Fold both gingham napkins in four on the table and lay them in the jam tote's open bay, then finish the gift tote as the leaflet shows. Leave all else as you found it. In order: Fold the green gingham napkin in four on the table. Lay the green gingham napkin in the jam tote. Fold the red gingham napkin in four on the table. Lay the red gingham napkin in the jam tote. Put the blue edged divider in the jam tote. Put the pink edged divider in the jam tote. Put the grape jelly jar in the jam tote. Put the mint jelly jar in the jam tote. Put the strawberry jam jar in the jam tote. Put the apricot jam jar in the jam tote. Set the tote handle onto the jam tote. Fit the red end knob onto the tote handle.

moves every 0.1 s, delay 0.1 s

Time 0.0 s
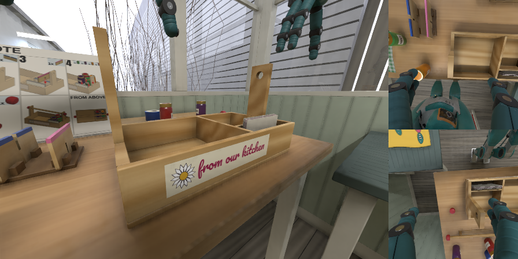C517 R565476338500600500415500447126t500425646i512574647m488574647e619452299 L477479291500600500585500553126t500575645i512426647m488426647e413439257 E468516

hold
E509498
E533493
E566486
E599479
E622474
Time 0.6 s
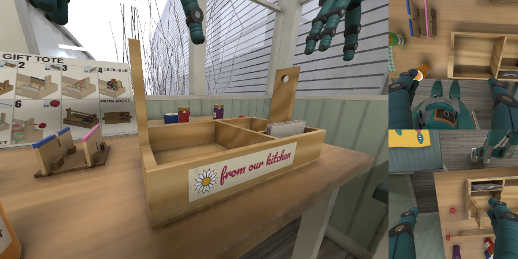C515 R575473328500600500409500458126t500425646i512574647m488574647e624449284 L483476292500600500591500542126t500575645i512426647m488426647e415436265 E478514

E632472
E625473
E604477
E570485
hold
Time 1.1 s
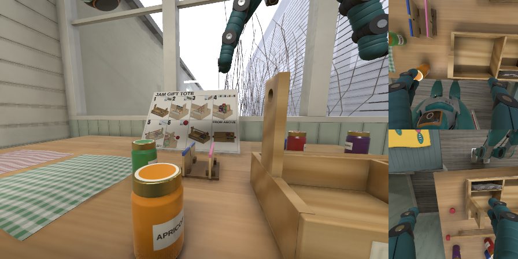C506 R623478262500600500402500521126t500425646i512574647m488574647e635454197 L528481290500600500598500479126t500575645i512426647m488426647e458441309 E515506

hold
hold
hold
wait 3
E510508
E535527
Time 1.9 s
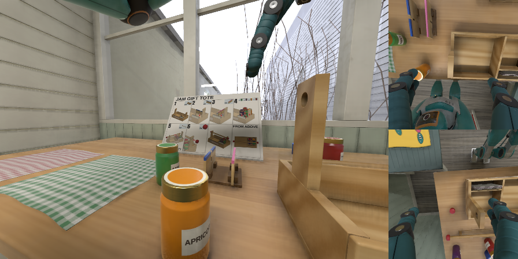C505 R626481245500600500406500535126t500425646i512574647m488574647e629457178 L535484286500600500594500465126t500575645i512426647m488426647e469444315 E520505

E566550
E587567
E587567
E565551
hold
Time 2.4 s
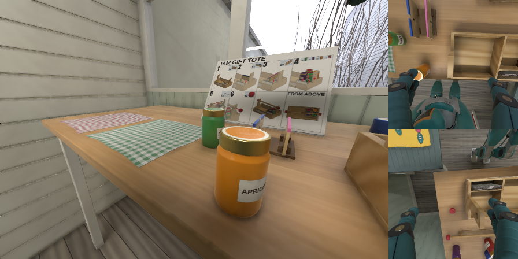C517 R626475208500600500419500559126t500425646i512574647m488574647e611450143 L550477271500600500581500441126t500575645i512426647m488426647e494438317 E539519

hold
hold
hold
hold
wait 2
R500496500 L500496500
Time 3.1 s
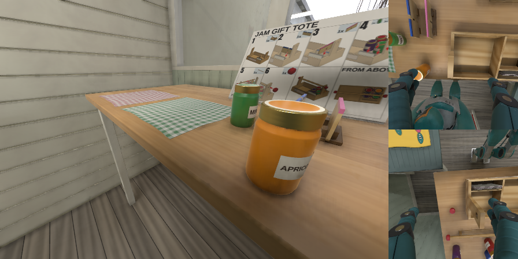C525 R621473188500600500431500572126t500425646i512574647m488574647e594448127 L557476264500600500569500428126t500575645i512426647m488426647e510436319 E546525

R499488499501500499500e499490499 L499488499501500499500e499492498
R499479499e496480497 L499479499e497483495
R498473499501500499500e496474498 L499473498501500499500e495477493
R498475499e496474499 L499475499e494479493
R500476500501500499500e493470497 L499476499e492477493
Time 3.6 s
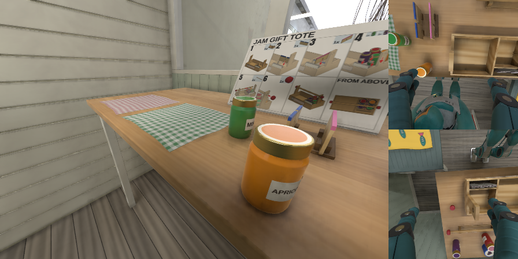C525 R621467189501600502430500572126t500425646i512574647m488574647e594446128 L557470264501600501570500428126t500575645i512426647m488426647e509434318 E546525

R500482500e491469495 L499482500500500500500e491480493
R499482499e488463495 L500481500e489478492
R500481500e484455496 L500481500e488478490
R501487501499500501500e480448498 L501487501e488483489
R502494502499500501500e475440503 L502495502499500501500e488489489
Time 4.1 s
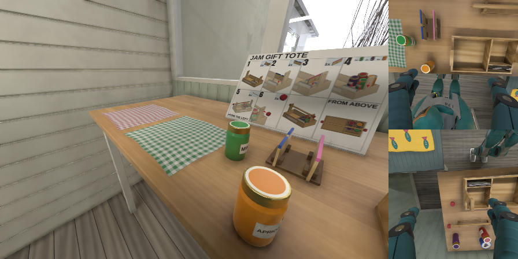C525 R620474187502600502430500572126t500425646i512574647m488574647e587444123 L555476262501600502570500428126t500575645i512426647m488426647e502439311 E546525

R503502502499500501500e481457506 L503503503498500502500
R503504501499500501500 L502506503
hold
hold
hold
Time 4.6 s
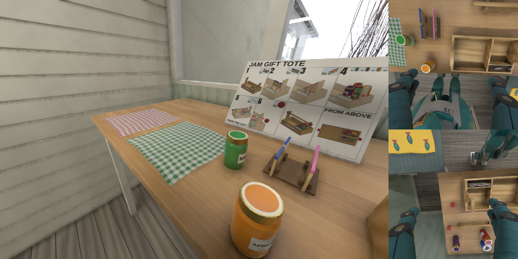C525 R622479187500600499429500570126t500425646i512574647m488574647e582431125 L556482262499600500571500430126t500575645i512426647m488426647e499443306 E546525

hold
R499499500 B500502500
B499506500
B499510500
L498499500 B498513500
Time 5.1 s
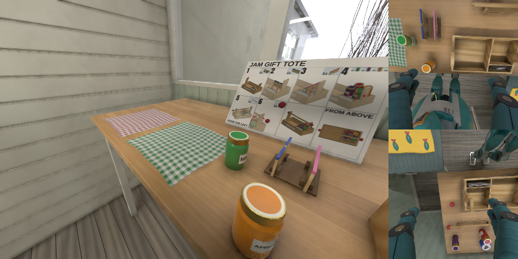C525 R620481189500600500430500571126t500425646i512574647m488574647e580433127 L556484265499600500570500429126t500575645i512426647m488426647e499444310 E546525

B498516500
B497519500
B497522500
B497525500
B496528500
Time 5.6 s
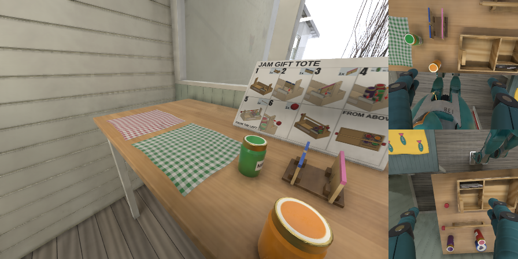C526 R618480187500600500430500572126t500425646i512574647m488574647e579433124 L554483263500600500570500428126t500575645i512426647m488426647e499443307 E546525

B496530500
B496532500
B495534500
B495536500
B495537500
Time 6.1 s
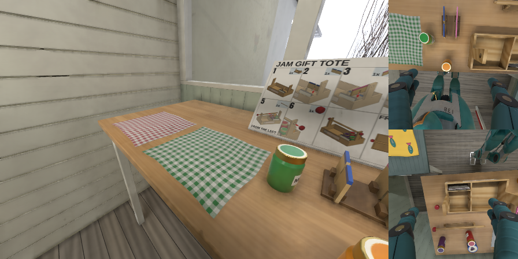C525 R619479186500600500430500572126t500425646i512574647m488574647e581432123 L555482262500600500570500428126t500575645i512426647m488426647e500442306 E546525

B495537500
B495538500
B495539500
B495538500
B495538500
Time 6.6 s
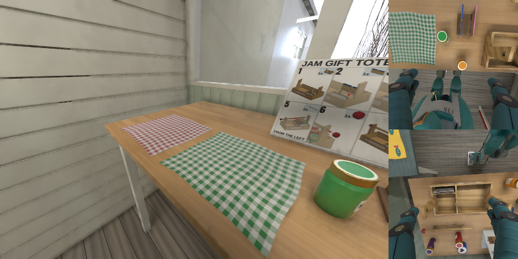C526 R620482191500600500429500571126t500425646i512574647m488574647e583435127 L555485265500600500571500429126t500575645i512426647m488426647e499445309 E546525

B495538500
B495537499
B495535499
B495533500
B495532500
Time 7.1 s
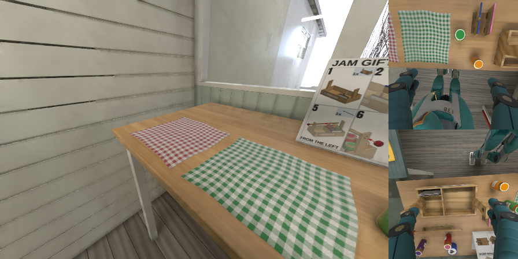C525 R619480190500600500430500571126t500425646i512574647m488574647e581433127 L554483265500600500570500429126t500575645i512426647m488426647e499443309 E546525

B496529500
B497527500
B497524500
B497521500
B497518500
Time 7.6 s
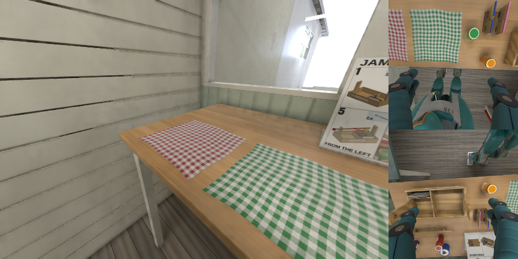C524 R621477187500600500430500571126t500425646i512574647m488574647e582430124 L557481263500600500570500429126t500575645i512426647m488426647e501441307 E546525

B498516500
B498512500
B499509500
B499505500
hold
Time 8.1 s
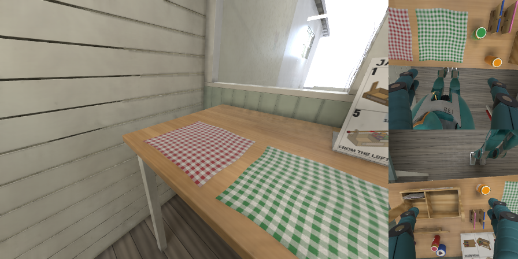C525 R619478183500600500431500572126t500425646i512574647m488574647e579431121 L555481259500600500569500428126t500575645i512426647m488426647e500441304 E546525

hold
hold
hold
hold
hold
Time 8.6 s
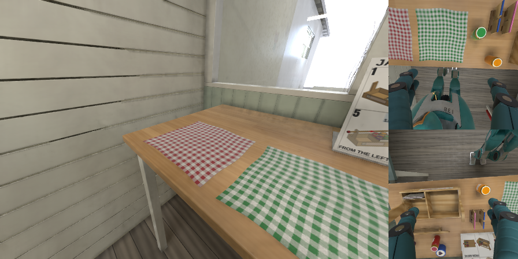C525 R619478183500600500431500572126t500425646i512574647m488574647e578431121 L555481259500600500569500428126t500575645i512426647m488426647e499441304 E546525

hold
hold
E489502
E463509
E429517
E400525
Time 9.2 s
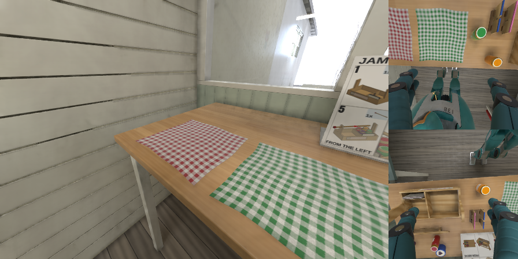C526 R621478188500600500427500569126t500425646i512574647m488574647e583431125 L554481261500600500573500431126t500575645i512426647m488426647e496441304 E541526

E384528
E386528
E407523
E441515
hold
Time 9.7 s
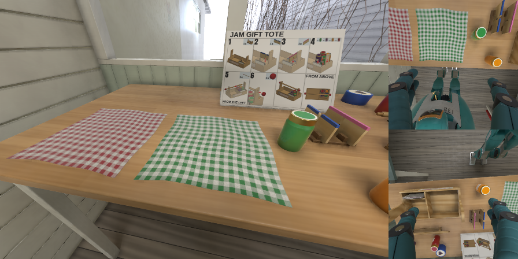C533 R620476263500600500402500518126t500425646i512574647m488574647e623429189 L524479288500600500598500482126t500575645i512426647m488426647e452439292 E509534

hold
hold
hold
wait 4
R501500500501500500500
R502499501502500501500
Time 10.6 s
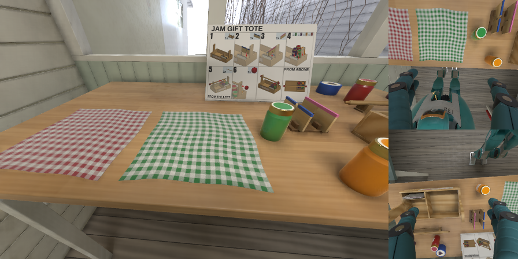C534 R616473277500600500400500509126t500425646i512574647m488574647e626426204 L518476293500600500600500491126t500575645i512426647m488426647e446437290 E505535

R504499501502500502500
R505499502503500502500e503505496
R505499502504500503500e504507495
R505499503505500503500e506511496
R505500505505500503500e507514497
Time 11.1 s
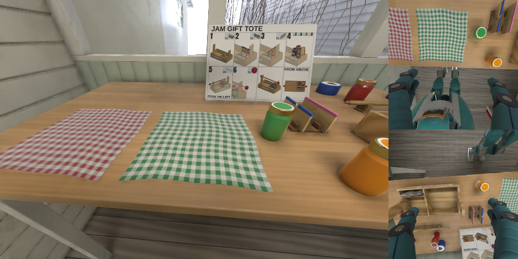C534 R618473278496600506400495509126t500425646i512574647m488574647e628430202 L518477292500600500600500491126t500575645i512426647m488426647e446437290 E505535

R505500506506499504500e508515498
R504501508506498505500e508517499
R502501510507497505500e508518502
R500503513507497505500e508521505
R497501516507496505500e508522508
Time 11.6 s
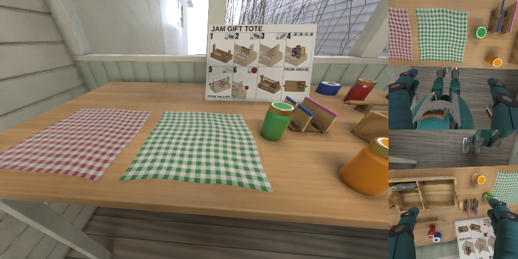C534 R620473283487598517401486504126t500425646i512574647m488574647e632438202 L518477293500600500600500491126t500575645i512426647m488426647e446437290 E505535

R494502518507495505500e507521512
R490501521507494505500e506521516
R486501522507493505500e504519519
R482502524506492504500e502518523 Le500502501
R480504525504491503500e500517527
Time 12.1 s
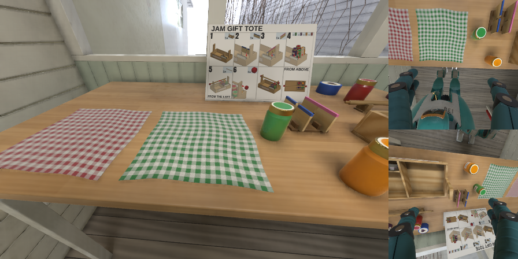C534 R615474294475593527403477491126t500425646i512574647m488574647e636450209 L518477292500600500600500491126t500575645i512426647m488426647e446436290 E505535

R478505524501490502500e497512530 Le500497498
R476511522498489501500e494510533
R473509520497488500500e492506533
R471513518495488498500e490505536
R469510518495488496500e488501536
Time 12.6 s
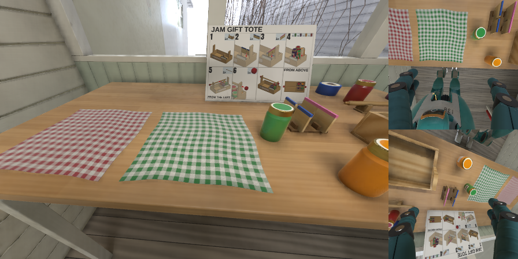C534 R601479306468593519408474472126t500425646i512574647m488574647e633456226 L518477292500600500600500491126t500575645i512426647m488426647e446436290 E505535

R470501517497488495500e485494533
R470501514497488494500e483492532
R471499512497488493500e482489530
R472500512497489492500e481488528
R475497511498490491500e481486525
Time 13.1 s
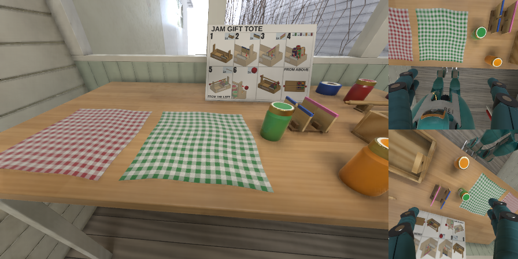C534 R585480314476597506414482452126t500425646i512574647m488574647e625454245 L518477293500600500600500491126t500575645i512426647m488426647e446436290 E505535

R478494508499491491500e481484521
R480495506498492491500e482485518
R483492505499493492500e483485515
R486494505499494493500e486488513
R489494504500495494500e488488509
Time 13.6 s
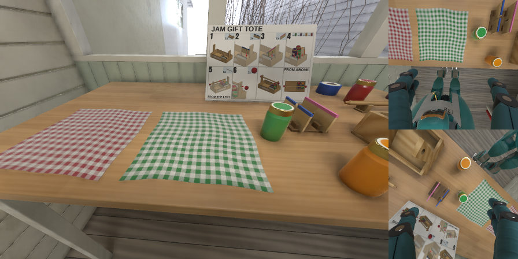C534 R574477318492600501420494440126t500425646i512574647m488574647e615446256 L518477293500600500600500491126t500575645i512426647m488426647e446437290 E505535

R491496502500497495500e490491507
R493494501500498496500e492492504
R496498501500498497500
hold
hold
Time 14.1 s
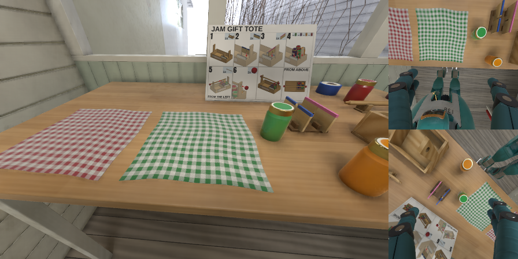C534 R571475319500600500423500436126t500425646i512574647m488574647e610441260 L518477293500600500600500491126t500575645i512426647m488426647e446437290 E505535

hold
hold
R497504501500499500500t500501500 L497504503500497500500t500499500i500501500m500501500
R495509503500497500500t500506502i500496501m500496501e498498502 L494508507500494500500t500494502i500505502m500505502e492499501
R492513505499495500500t500503500i500497500m500497500e496496503 L491513512500491500500t500497500i500503500m500503500e489501501
R489514507500494500500t500506502i500495502m500495502e494496504 L488515515500488500500t500494502i500505502m500505502
